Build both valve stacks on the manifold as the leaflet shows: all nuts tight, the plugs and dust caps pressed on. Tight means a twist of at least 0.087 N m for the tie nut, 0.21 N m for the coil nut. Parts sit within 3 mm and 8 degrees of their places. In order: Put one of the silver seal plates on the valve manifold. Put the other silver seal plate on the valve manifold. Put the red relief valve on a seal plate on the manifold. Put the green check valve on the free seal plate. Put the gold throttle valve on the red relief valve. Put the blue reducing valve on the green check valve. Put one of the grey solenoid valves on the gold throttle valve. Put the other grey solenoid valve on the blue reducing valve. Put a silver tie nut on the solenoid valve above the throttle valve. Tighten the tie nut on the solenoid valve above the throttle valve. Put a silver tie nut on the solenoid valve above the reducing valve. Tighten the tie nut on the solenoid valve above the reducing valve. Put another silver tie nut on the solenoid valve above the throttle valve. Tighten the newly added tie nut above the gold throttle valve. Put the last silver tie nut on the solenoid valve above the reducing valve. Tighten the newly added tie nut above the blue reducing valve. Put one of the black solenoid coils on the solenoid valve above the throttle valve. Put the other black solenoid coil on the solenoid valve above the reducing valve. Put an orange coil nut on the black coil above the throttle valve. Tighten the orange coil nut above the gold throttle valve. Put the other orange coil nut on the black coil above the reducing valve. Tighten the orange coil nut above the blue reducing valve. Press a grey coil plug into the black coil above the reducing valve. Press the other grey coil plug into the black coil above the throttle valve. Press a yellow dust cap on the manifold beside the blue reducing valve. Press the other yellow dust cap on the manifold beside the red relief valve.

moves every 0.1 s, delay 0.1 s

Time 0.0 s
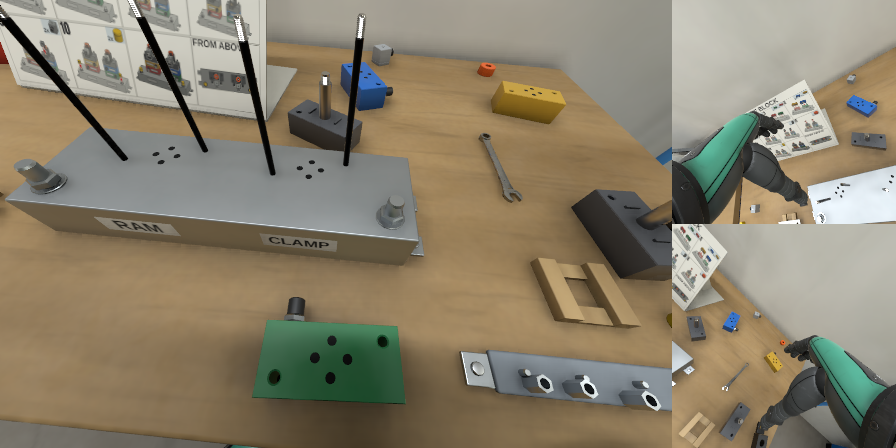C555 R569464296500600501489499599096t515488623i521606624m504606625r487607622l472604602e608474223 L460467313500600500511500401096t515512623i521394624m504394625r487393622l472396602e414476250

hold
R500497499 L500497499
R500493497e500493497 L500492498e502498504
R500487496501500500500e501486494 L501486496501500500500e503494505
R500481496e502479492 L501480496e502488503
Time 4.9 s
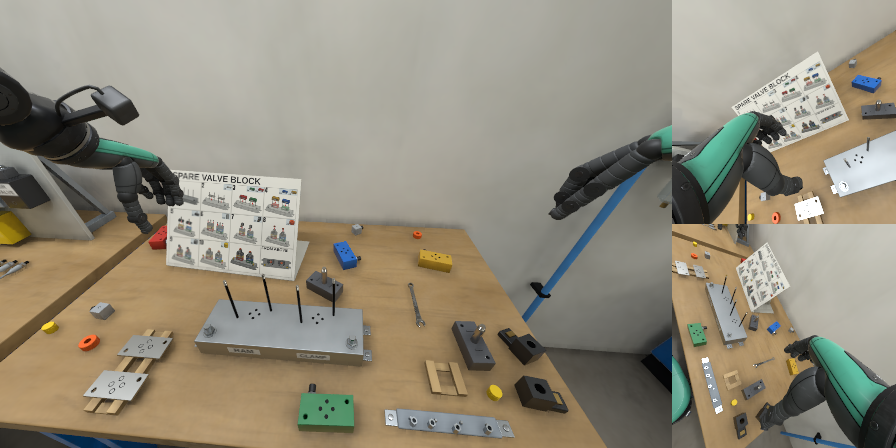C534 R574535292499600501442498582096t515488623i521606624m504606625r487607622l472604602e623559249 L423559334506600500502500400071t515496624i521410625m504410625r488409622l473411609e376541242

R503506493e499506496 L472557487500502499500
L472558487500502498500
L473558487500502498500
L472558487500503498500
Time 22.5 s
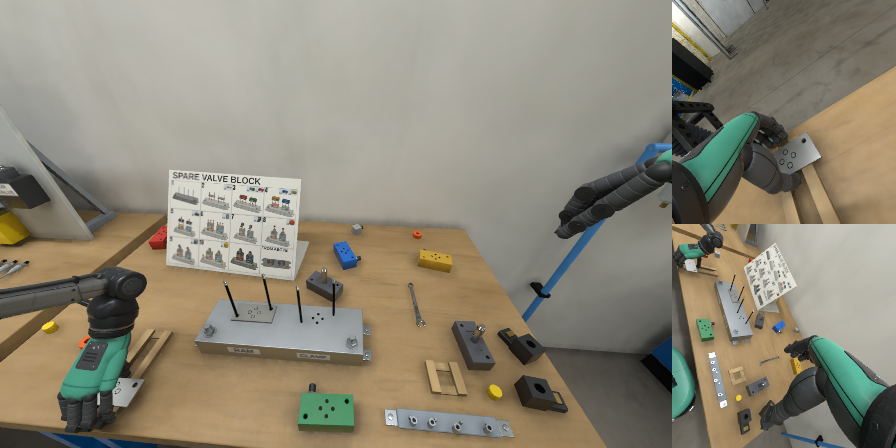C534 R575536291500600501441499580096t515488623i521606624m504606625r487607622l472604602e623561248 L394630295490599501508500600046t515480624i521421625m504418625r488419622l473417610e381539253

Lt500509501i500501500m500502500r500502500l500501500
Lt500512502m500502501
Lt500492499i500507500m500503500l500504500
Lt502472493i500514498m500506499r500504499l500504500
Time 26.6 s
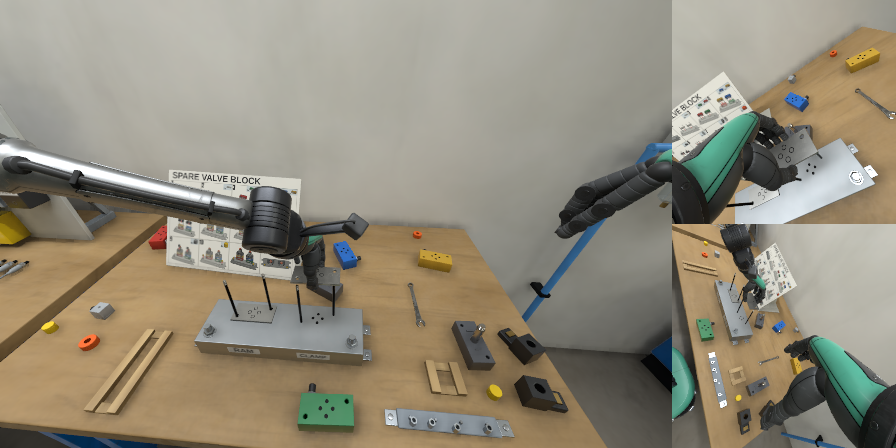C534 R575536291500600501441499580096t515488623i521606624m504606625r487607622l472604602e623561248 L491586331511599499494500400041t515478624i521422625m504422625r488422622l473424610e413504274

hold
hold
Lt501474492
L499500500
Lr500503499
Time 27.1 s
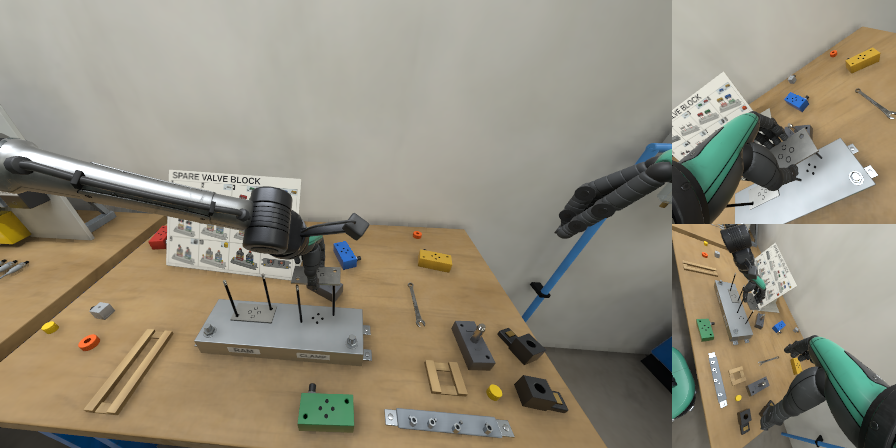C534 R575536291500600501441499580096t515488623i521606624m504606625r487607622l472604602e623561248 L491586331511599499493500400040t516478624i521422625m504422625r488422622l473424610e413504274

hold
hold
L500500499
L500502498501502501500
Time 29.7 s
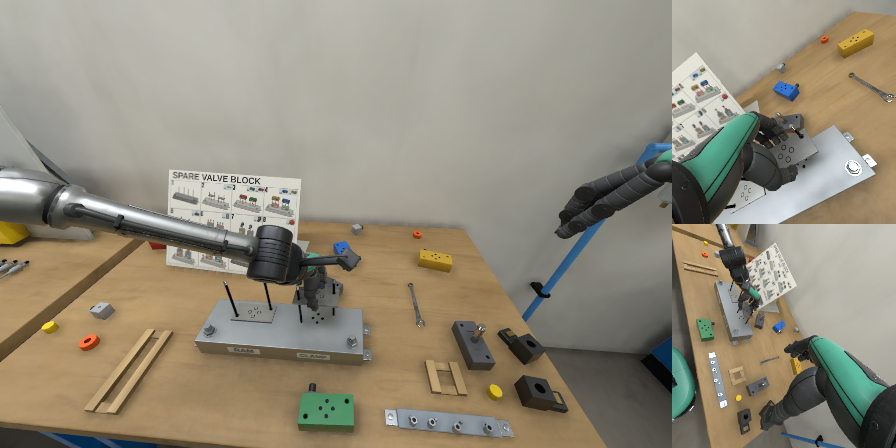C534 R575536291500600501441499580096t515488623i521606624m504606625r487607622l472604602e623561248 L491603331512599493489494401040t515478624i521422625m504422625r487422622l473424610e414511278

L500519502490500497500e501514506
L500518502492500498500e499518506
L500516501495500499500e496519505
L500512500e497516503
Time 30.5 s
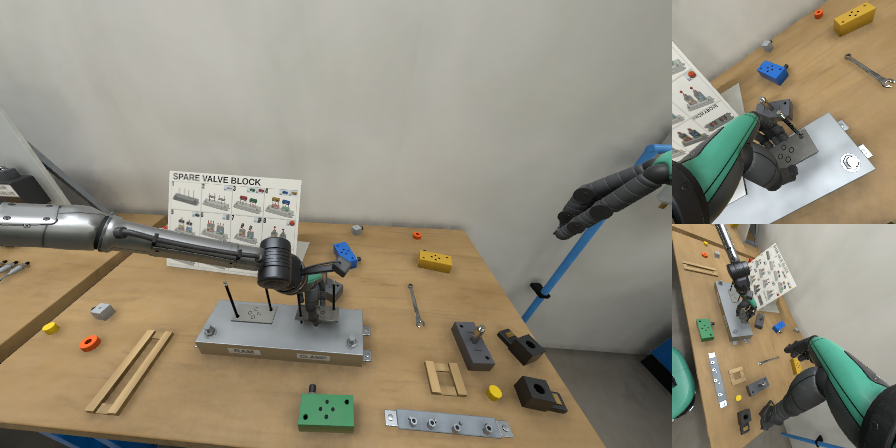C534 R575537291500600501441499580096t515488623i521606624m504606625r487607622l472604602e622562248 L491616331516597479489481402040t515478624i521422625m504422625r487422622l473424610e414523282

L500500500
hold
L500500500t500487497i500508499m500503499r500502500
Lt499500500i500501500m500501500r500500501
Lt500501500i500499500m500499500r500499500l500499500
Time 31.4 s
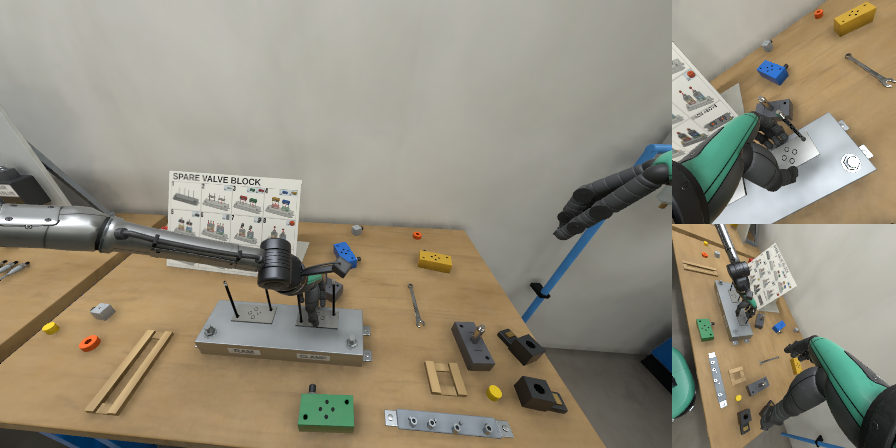C534 R575537291500600501441499580096t515488623i521606624m504606625r487607622l472604602e623561248 L491616331516597480489481402045t515480624i521420625m504419625r487420622l473421610e414523282

Li500494500m500494500r500495500
Li500498500m500498500r500498500l500496500
Lm500502500l500497500
hold
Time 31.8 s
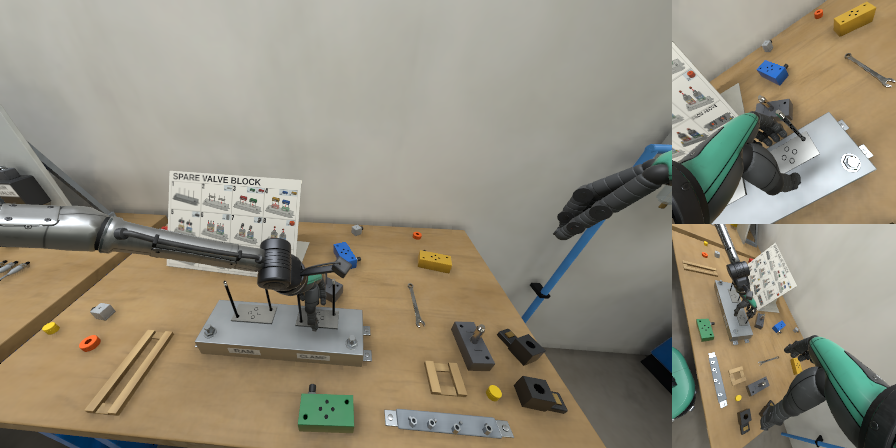C534 R575537291500600501441499580096t515488623i521606624m504606625r487607622l472604602e623561248 L491616331516597480489481402061t515490624i521414625m504414625r487414622l473414610e414523282

hold
L500487500
L500473500
L500456500
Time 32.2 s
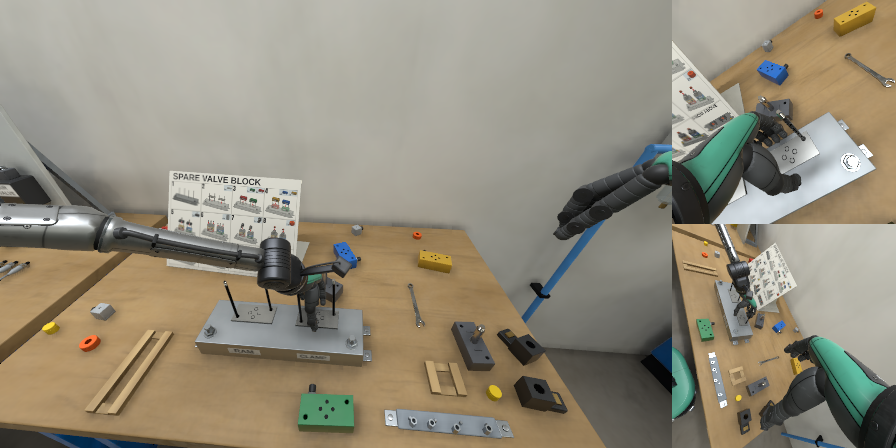C534 R575537291500600501441499580096t515488623i521606624m504606625r487607622l472604602e623561248 L491613331516597480489481402060t515491624i521415625m504415625r487415622l473412610e413520281

L499445499e491474486
L497437497e489471482
L492438495t500503500i500498500m500497500r500498500l500498499e486476480
L476451487500501501500t500504500i500497500m500496500r500496500l500497499e474483473
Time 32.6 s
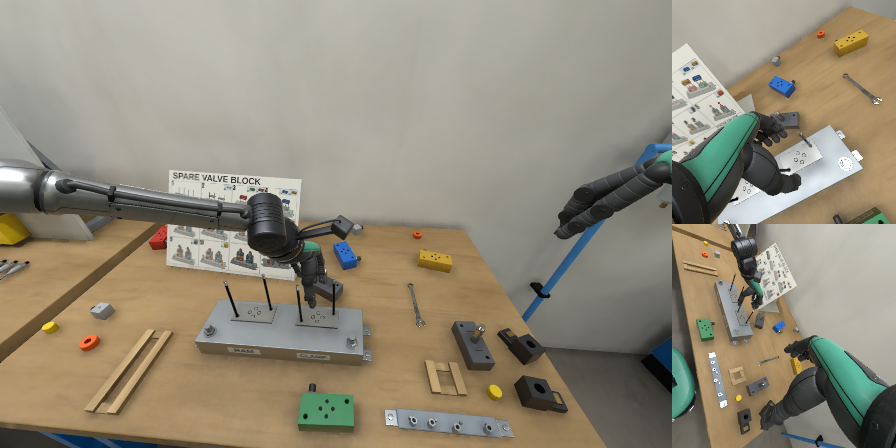C534 R575536291500600501441499580096t515488623i521606624m504606625r487607622l472604602e623561248 L490589330516597480489482402060t515491624i521415625m504415625r487415622l473412610e408509274

L459468478i500497500r500497500l500498500e463491465
L447487472500502501500l500498500e454502458
L442502469500502501500e453513454
L440509469500502502500e454523450
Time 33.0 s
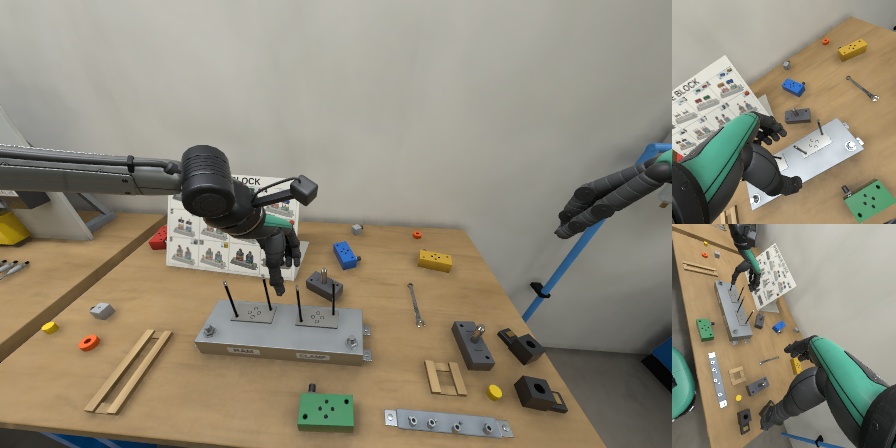C534 R575536291500600501441499580096t515488623i521606624m504606625r487607622l472604602e622561248 L476578323515597481488483402067t515494624i521412625m504412625r487412622l472409609e396508262

L442510469e455535445
L442510469501501502500
L442511469501502502500
L442510469
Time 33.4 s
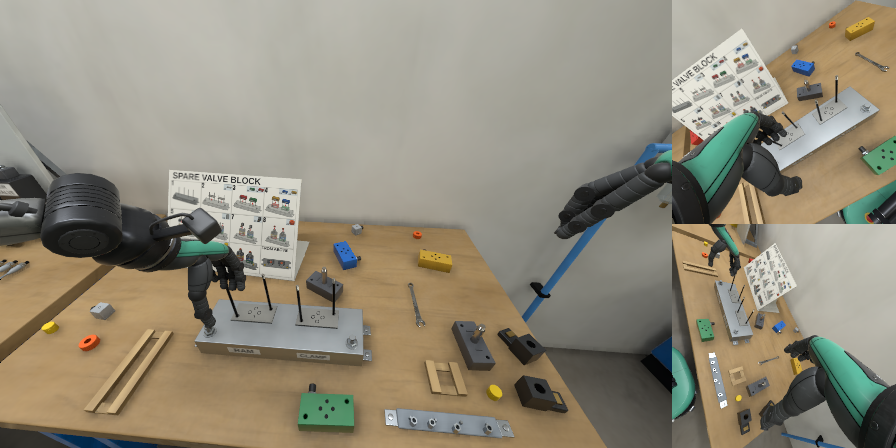C534 R575536291500600500441499580096t515488623i521606624m504606625r487607622l472604602e623561248 L449582309513598483487485402068t515494624i521412625m504412625r487412622l472409609e375526232

L441510469500502502500
L441510469
L442510469500502502500
L442510469501502502500
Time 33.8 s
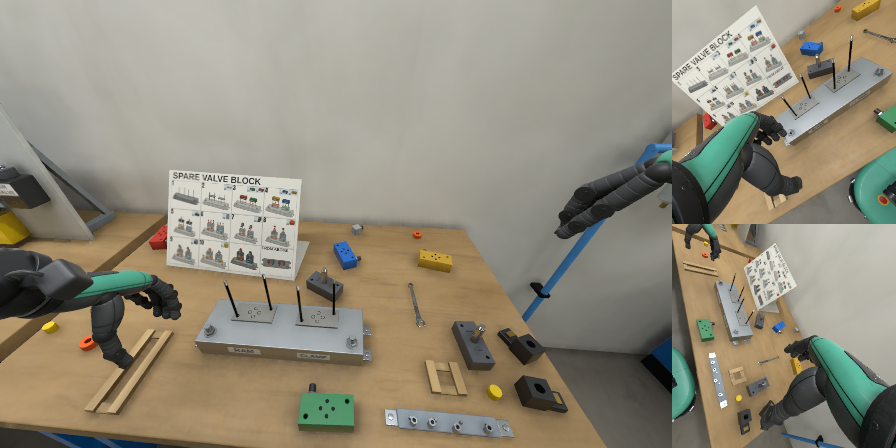C534 R575536291500600501441499580096t515488623i521606624m504606625r487607622l472604602e623561248 L425586296511598484485486402068t515494624i521412625m504412625r487412622l472409609e374547204

L441511469501502503500
L441511469
L441510469500501502500e524522463
L441510469500501502500e522517470
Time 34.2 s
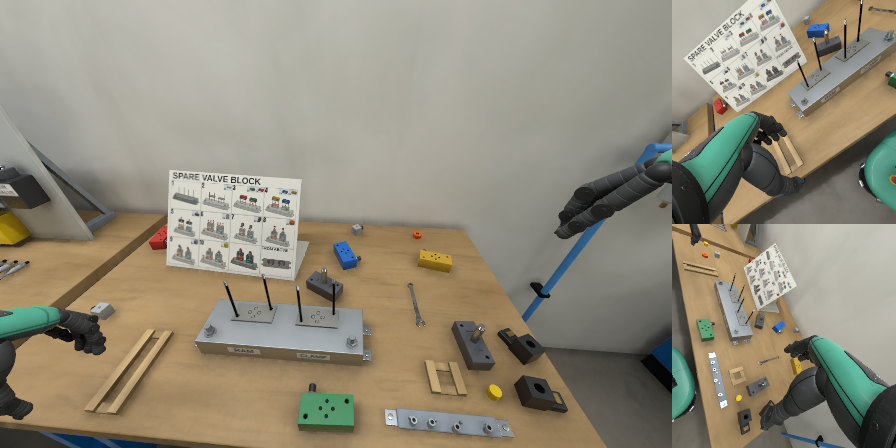C534 R575536291500600501441499580096t515488623i521606624m504606625r487607622l472604602e623561248 L400590284508599486483487402068t515494624i521412625m504412625r487412622l472409609e384559184

L441510469501502502500e519512478
L441510469e515509483
L441509470501501502500e512508488
L442509470501501502500e507504493
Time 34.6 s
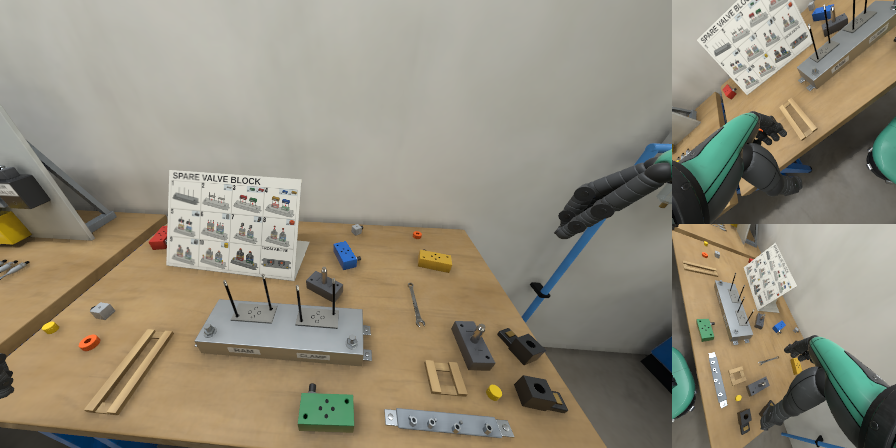C534 R575536291500600501441499580096t515488623i521606624m504606625r487607622l472604602e623561248 L376594271506599487482489402068t515494624i521412625m504412625r487412622l472409609e391564176

L442509470501501502500e503501497
L442510470501501502500e499499501
L442509470501502502500e496498504
L442509470501502502500e492497509
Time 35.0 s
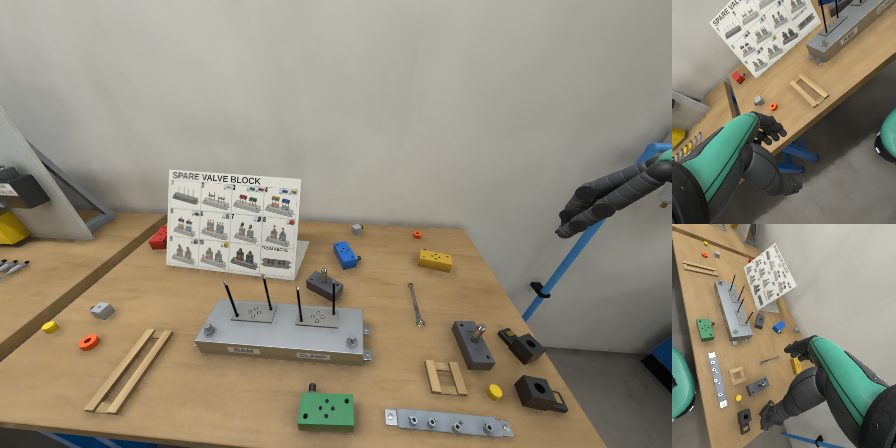C534 R575536291500600501441499580096t515488623i521606624m504606625r487607622l472604602e623561248 L352598258503599489480490402068t515494624i521412625m504412625r487412622l472409609e391564176

L442509470501501503500e489495512
L442509471e486491515
L443509471500501502500e483489520
L448507474501501502500
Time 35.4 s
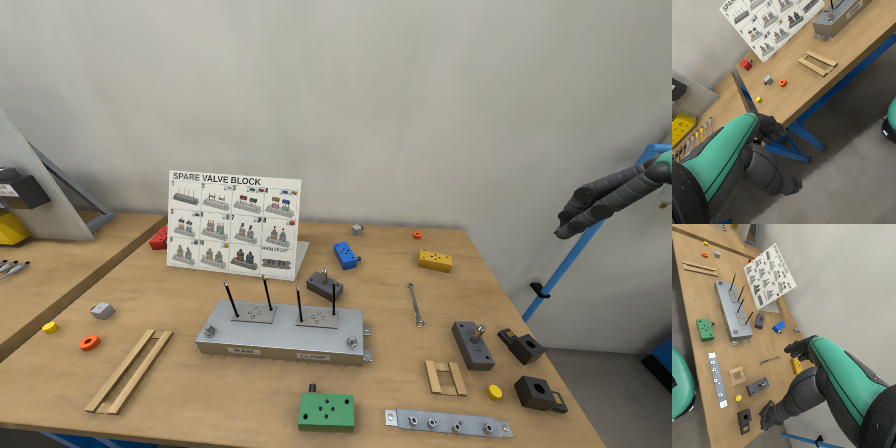C534 R575536291500600501441499580096t515488623i521606624m504606625r487607622l472604602e623561248 L327602245501600491479491403068t515494624i521412625m504412625r487412622l472409609e385561182

L455506478501501503500
L468505484
L480503490
L490500496
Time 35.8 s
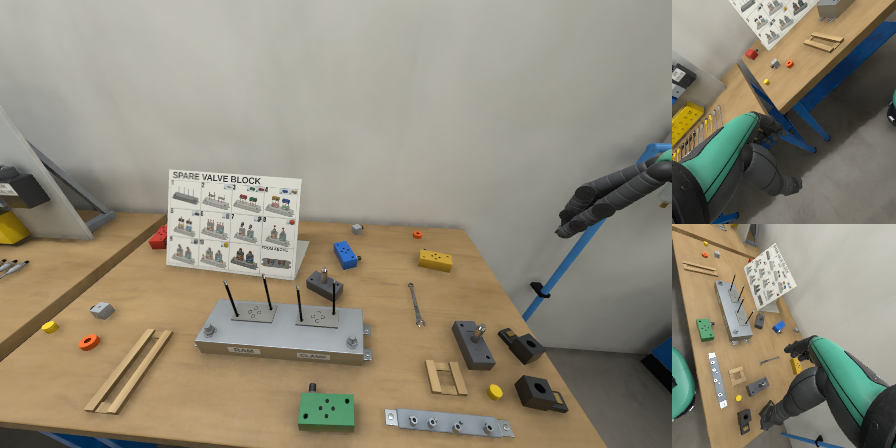C534 R575536291500600501441499580096t515488623i521606624m504606625r487607622l472604602e623561248 L311605236499600492478492403068t515494624i521412625m504412625r487412622l472409609e380556190

hold
hold
hold
R500502500499500500500 L500503500
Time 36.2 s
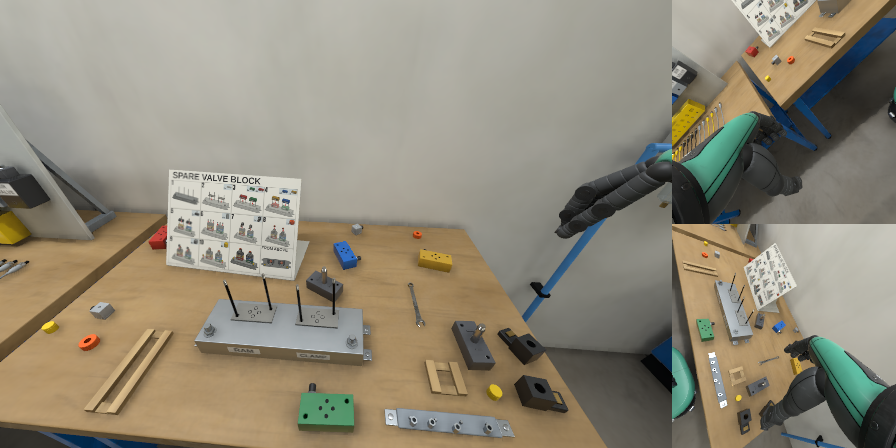C534 R575536291500600501441499580096t515488623i521606624m504606625r487607622l472604602e623561248 L310605236498600492478491403068t515494624i521412625m504412625r487412622l472409609e379556191

R500509501e499510504 L500510500e499499498
R500517501e499518505 L500517500e498501498
R500520501e501521504 L500519501e499505499
R500515500e502515501 L500514502e499504500
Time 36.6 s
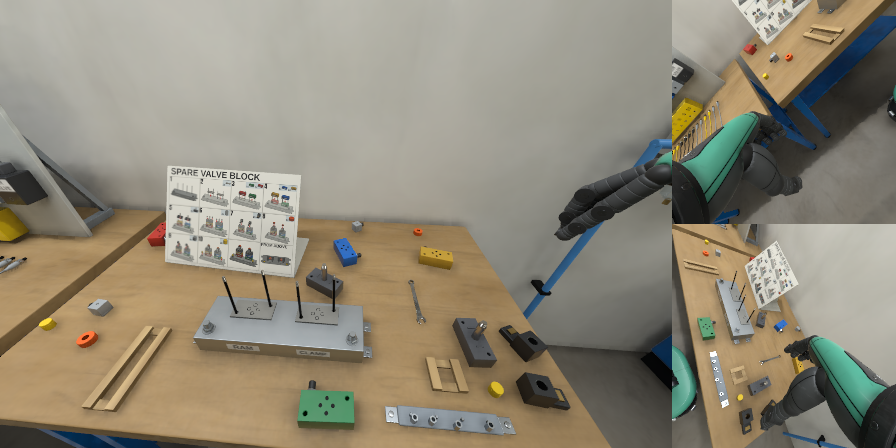C535 R575537289500600500441500580096t515488623i521606624m504606625r487607622l472604602e623562247 L310605234498600491478491403068t515494624i521412625m504412625r487412622l472409609e379552189

Le499498499
hold
R501498498
hold
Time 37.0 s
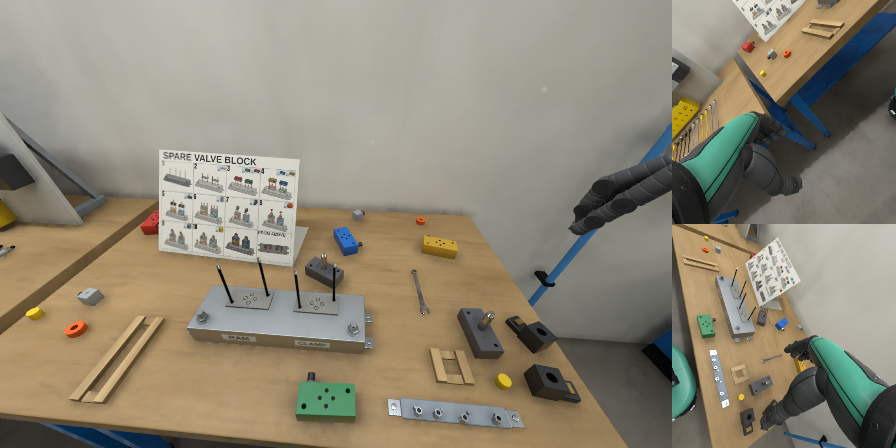C536 R575534287500600500441500580096t515488623i521606624m504606625r487607622l472604602e623559245 L310603232498600491478491403068t515494624i521412625m504412625r487412622l472409609e379547186

hold
hold
B499502497
B498506491
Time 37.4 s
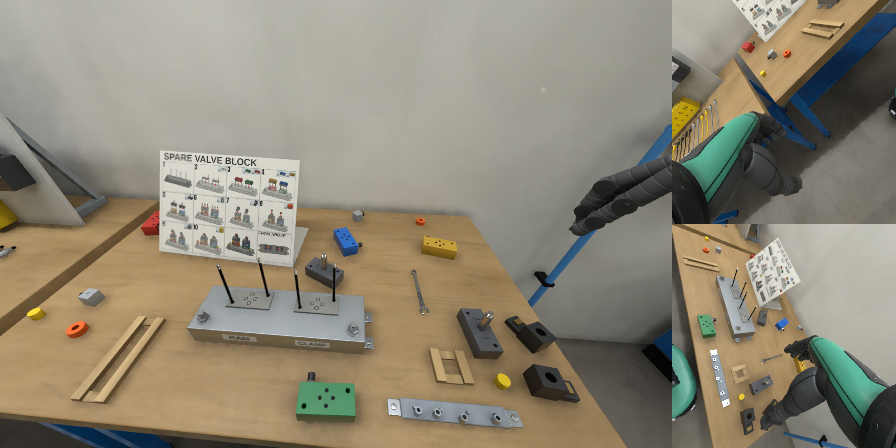C536 R576535287500600500441500580096t515488623i521606624m504606625r487607622l472604602e623560246 L310603232498600491478491403068t515494624i521412625m504412625r487412622l472409609e379547186

B496510484
B495515477
B493519470
B492524464
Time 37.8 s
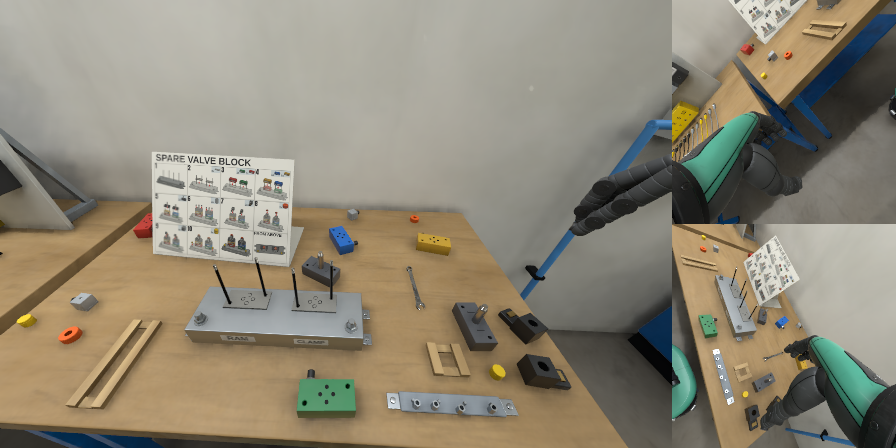C536 R576535287500600500441500580096t515488623i521606624m504606625r487607622l472604602e622560243 L310603232498600491478491403068t515494624i521412625m504412625r487412622l472409609e377547187

B491528458
B490532451
B489535445
B488539441
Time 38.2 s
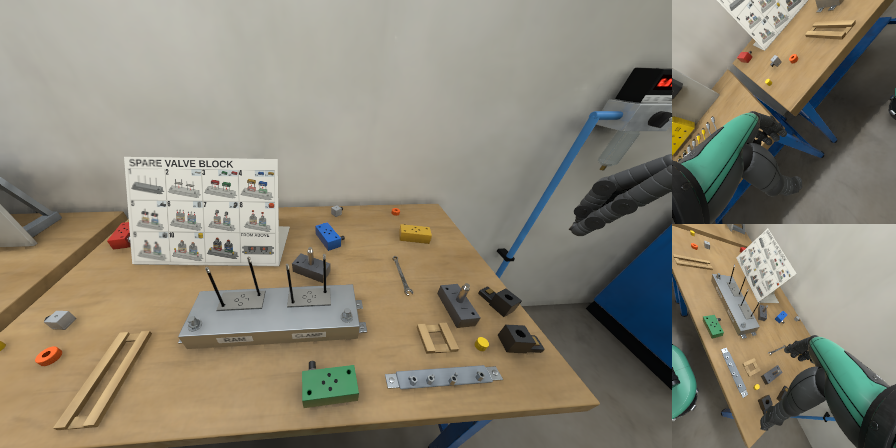C536 R576535287500600500441500580096t515488623i521606624m504606625r487607622l472604602e622560242 L310603232498600491478491403068t515494624i521412625m504412625r487412622l472409609e377547188

R499500500 B487542437
B486544432
B486546428
B486549426
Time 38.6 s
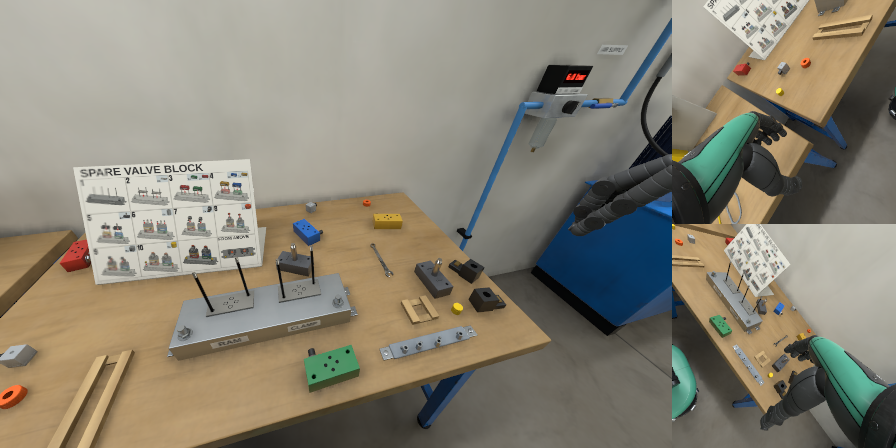C536 R575535287500600500441500580096t515488623i521606624m504606625r487607622l472604602e622560241 L310603232498600491478491403068t515494624i521412625m504412625r487412622l472409609e376547189

B485550425
B485551423
B485551422
B485551422
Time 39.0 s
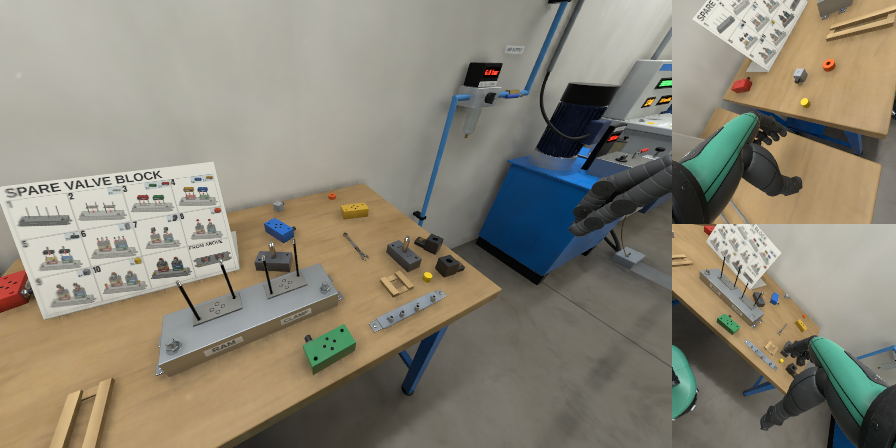C536 R575535287500600500441500580096t515488623i521606624m504606625r487607622l472604602e622560241 L310603232498600491478491403068t515494624i521412625m504412625r487412622l472409609e376547189

B485550423
B485550424
B485549426
B486547428
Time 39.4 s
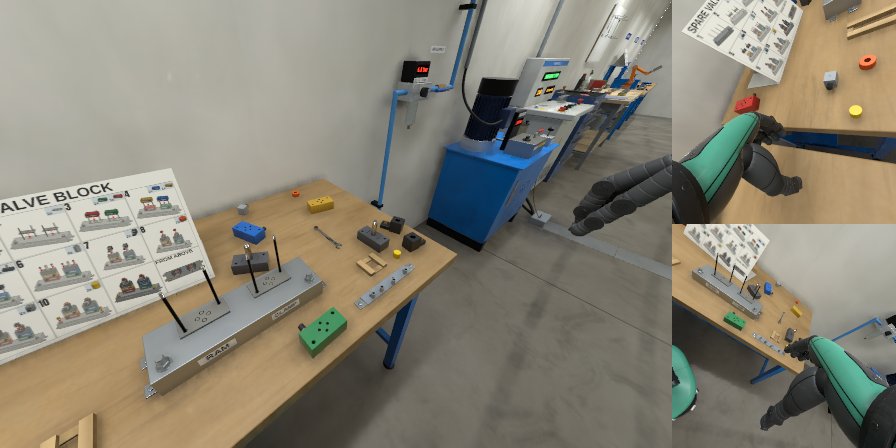C536 R575535287500600500441500580096t515488623i521606624m504606625r487607622l472604602e622560241 L310603232498600491478491403068t515494624i521412625m504412625r487412622l472409609e376547189

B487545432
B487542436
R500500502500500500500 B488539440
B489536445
